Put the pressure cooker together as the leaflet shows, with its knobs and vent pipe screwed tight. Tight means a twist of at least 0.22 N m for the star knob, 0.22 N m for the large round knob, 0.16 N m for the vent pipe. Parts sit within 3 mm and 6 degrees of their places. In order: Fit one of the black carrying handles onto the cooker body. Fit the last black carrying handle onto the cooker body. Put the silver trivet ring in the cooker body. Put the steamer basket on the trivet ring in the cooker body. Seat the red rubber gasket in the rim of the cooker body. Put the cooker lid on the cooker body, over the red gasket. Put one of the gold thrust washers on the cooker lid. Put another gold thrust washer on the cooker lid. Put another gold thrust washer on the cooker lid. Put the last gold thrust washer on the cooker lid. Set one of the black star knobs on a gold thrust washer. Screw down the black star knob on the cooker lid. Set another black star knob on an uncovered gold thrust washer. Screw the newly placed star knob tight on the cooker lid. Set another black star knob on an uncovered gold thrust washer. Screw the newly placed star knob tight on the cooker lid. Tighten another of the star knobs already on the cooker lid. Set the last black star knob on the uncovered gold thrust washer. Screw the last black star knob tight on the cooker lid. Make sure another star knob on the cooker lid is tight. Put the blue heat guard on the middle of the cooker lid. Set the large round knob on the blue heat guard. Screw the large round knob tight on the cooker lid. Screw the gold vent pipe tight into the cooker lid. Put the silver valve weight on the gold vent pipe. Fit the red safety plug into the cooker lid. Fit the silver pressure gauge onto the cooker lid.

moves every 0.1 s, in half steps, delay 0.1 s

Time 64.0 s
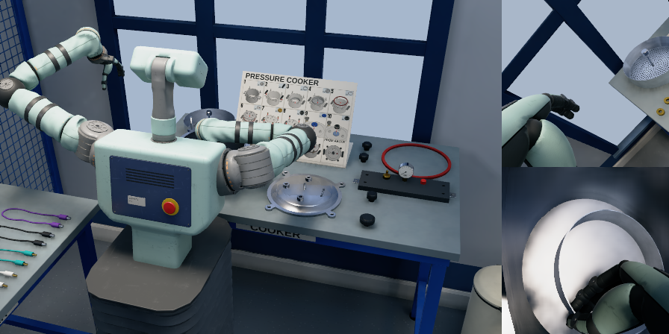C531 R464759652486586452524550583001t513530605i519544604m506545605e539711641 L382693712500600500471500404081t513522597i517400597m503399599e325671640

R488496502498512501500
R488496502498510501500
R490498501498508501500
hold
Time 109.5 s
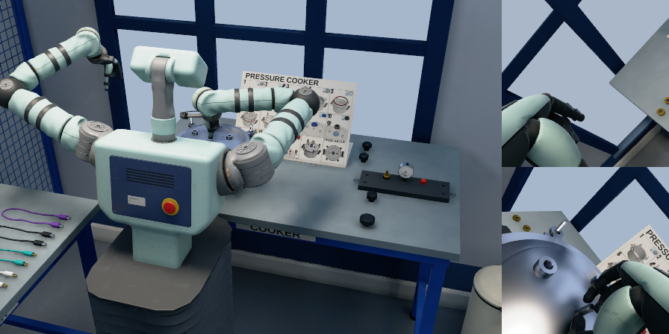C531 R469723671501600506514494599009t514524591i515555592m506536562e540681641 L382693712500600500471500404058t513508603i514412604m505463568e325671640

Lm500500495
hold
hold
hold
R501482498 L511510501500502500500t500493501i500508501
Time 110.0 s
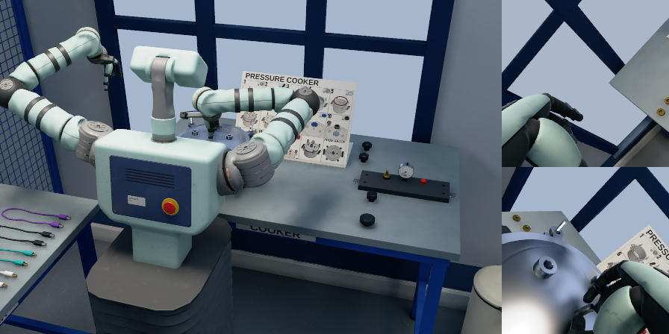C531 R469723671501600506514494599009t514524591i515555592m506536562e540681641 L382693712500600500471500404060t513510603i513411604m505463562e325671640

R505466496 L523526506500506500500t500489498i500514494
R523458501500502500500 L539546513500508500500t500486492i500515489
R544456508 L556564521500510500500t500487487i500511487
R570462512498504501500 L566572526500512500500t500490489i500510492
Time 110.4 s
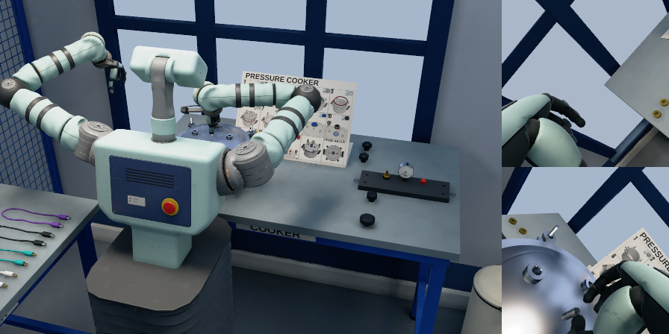C531 R471717671501600506514494599009t514524591i515555592m506536562e542677638 L387700714500600500468500405041t513499601i513427599m505463562e326672643

R593468516498504501500e566516449 L569572527500514500500t501489494i501509498
R602468511498504501500e568524442 L568574525502514499500t500494498i500504500
R600466506498506501500 L566576526502514499500t500495499i500503500
R598462500499506498500 L562578525502514499500t500501499
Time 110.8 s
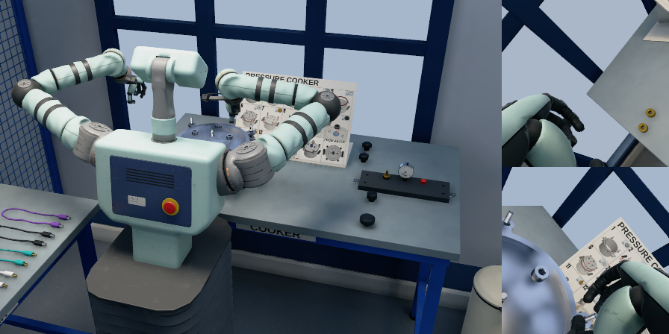C531 R489710675500600504517496599009t514524591i515555592m506536562e556679627 L402717720500600499459500409023t513486591i513437592m505463562e332679656

R596462494499504498500 L559580522502514499500t500498499i501505498m500500499
R598464492498504499500 L559582522502514499500t500498500i500501500m501500500
R598468487498506501500 L559584524502514499500t500499500i500503499m500500499
R599474481498506501500e535508429 L557580525502514499500i499498501m500500501
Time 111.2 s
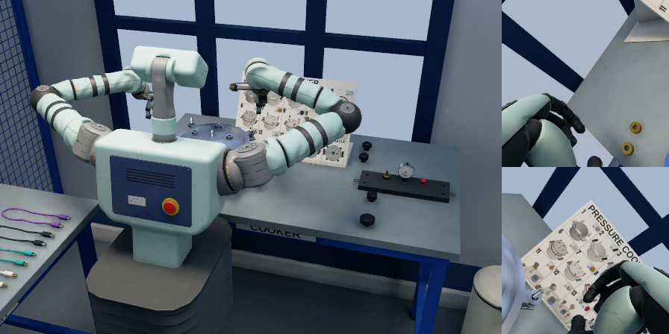C531 R511702674500600503520497598009t514524591i515555592m506536562e567679611 L415735726500600499449500414019t513484590i514440591m505463562e340690667

R599480476498506499500e530510426 L555572523502512499500t501500500i500498500e548550536
R598486471 L543554516502510499500
R597488467499504498500 L526532509502506499500i500499500
R595486461498506501500 L511516503
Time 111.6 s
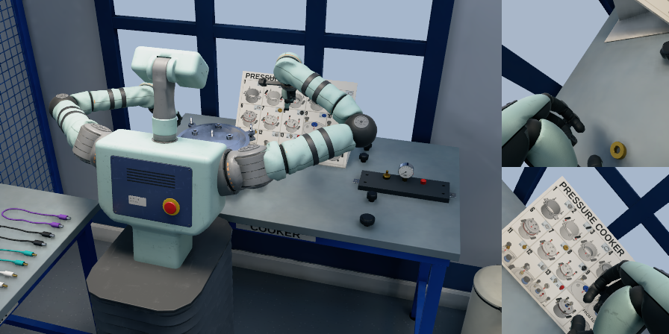C531 R533698670500600502524498597009t514524591i515555592m506536562e574680593 L427751732500600500441500419020t514483590i514439591m505463563e349700675

R595482461498506501500
R591480462498506499500 L499496498
R583480463
R560482471
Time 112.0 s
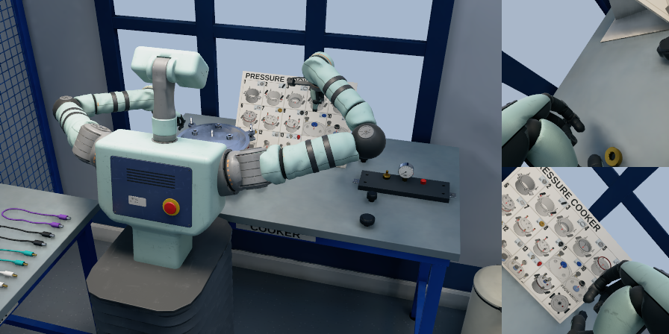C531 R554695662499600501528500596009t514524591i515555592m506536562e575676574 L429753732500600500440500420020t514483590i514438591m505463563e351702675

R538486480500502500500
R517492489
R503496497499502498500
hold
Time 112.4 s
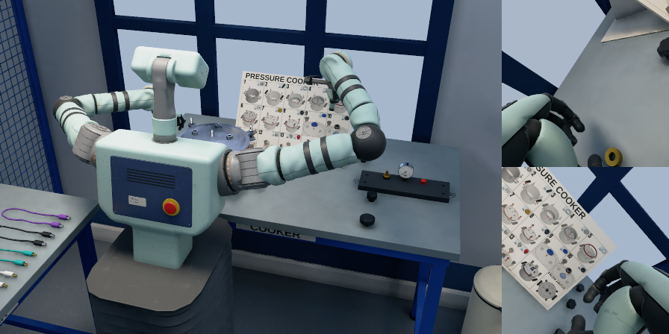C531 R564693657499600500529500596009t514524591i515555592m506536562e573673566 L429753732500600500440500420020t514483590i514438591m505463563e351702675

hold
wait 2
R497498497
hold
hold
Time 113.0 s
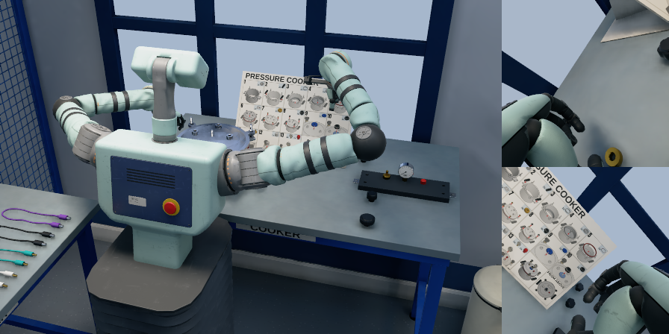C531 R564693657500600500529500596009t514524591i515555592m506536562e573673566 L429753732500600500441500420020t514483590i514438591m505463563e351702675

hold
L498514499
L496532501
L496546501
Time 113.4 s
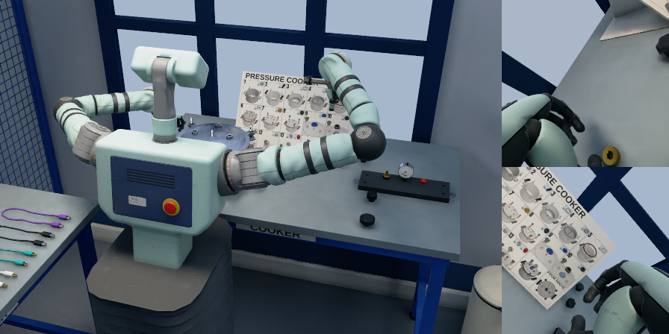C531 R564693657500600500529500596009t514524591i515555592m506536562e573673566 L429756732500600500440500420020t514483590i514438591m505463563e351703675

L498550499501500502500
L499540498
L498524499t500497500i500503500
L499512496t500495500i500505500
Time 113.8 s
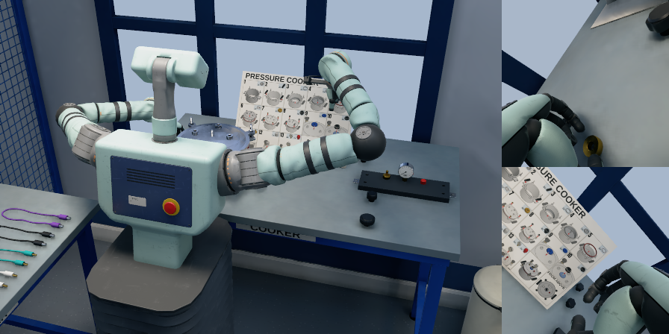C531 R564693658500600500529500596009t514524591i515555592m506536562e573673566 L428765733499600500440500420020t514483590i514438591m505463563e352708675

L499502496
L499498498i500505500
Lt500498500i500505500
Lt500498500i500505500
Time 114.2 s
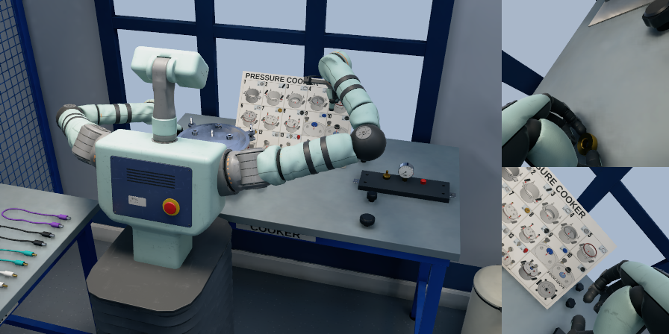C531 R564693657500600500529500596009t514524591i515555592m506536562e573673566 L428767732499600500441500420012t514478590i514444591m505463563e352709675

Lt500497500i500505500
Lt500500499i500501499m500500499
Lt500498498i500503498m500500498
L498496499t501495498i501505497m500500497
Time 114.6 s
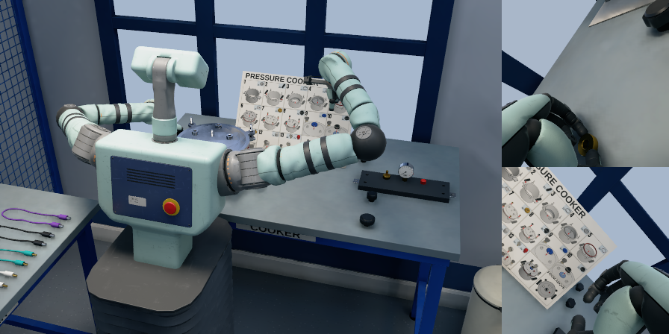C531 R564693657500600500529500596009t514524591i515555592m506536562e573673566 L428767732499600500441500420010t514478590i515447592m505463562e352709675

L498484499m500500497
L499468498t501495499i501506498m500500497
L504454493t500495498m500500497
L508444485
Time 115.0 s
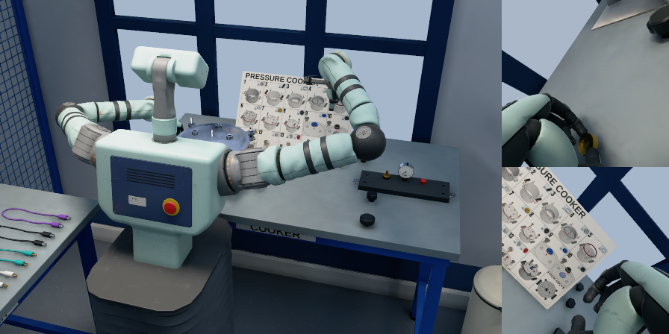C531 R564693657500600500529500596009t514524591i515555592m506536562e573673566 L428762732499600500441500420009t515477590i515447591m505463558e352708675

L517432468t500495498m500500497
L525424453501500502500
L529418450503502503500
L527414452i501507497m500500498
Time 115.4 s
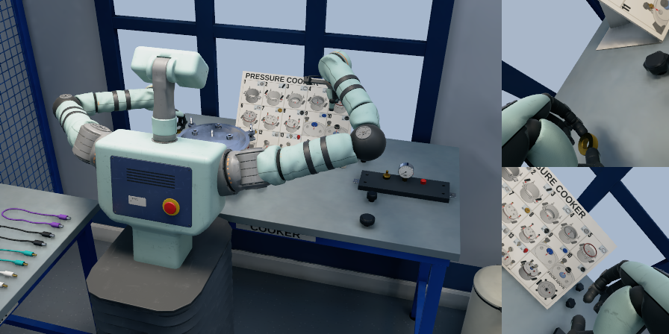C531 R564693657500600500529500596009t514524591i515555592m506536562e573673566 L433748725499600501440500420009t515476590i515447592m505463555e351701676

L526410455501500504500
L524410455
L525412453501500502500m500499499
L529416450501500504500
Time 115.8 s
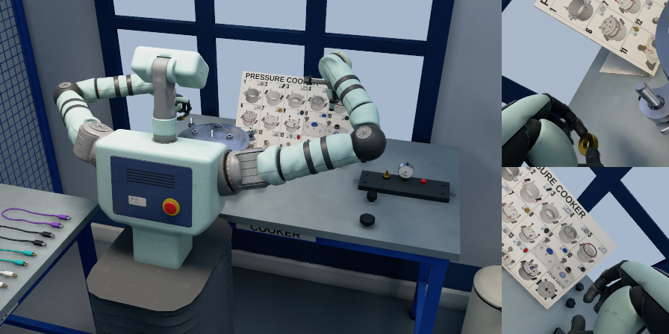C531 R564693657500600500529500596009t514524591i515555592m506536562e573673566 L439729715497600503440500420009t515476590i515447592m505463554e353691677

L535436442501500504500
L537458437
L530482447501500502500
L519498465
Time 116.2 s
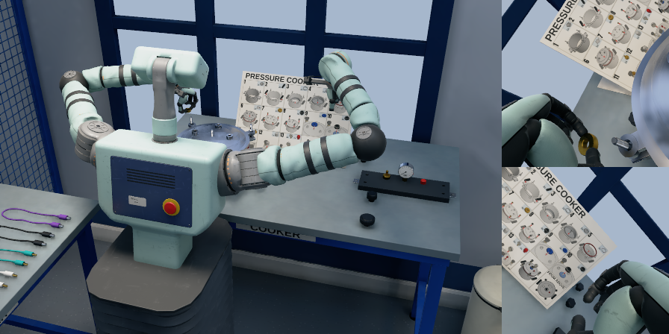C531 R564693657500600500529500596009t514524591i515555592m506536562e573673566 L446717703495600504440500420009t515476590i515447592m505462553e359681678

L507502483
R496496499
hold
L497498497
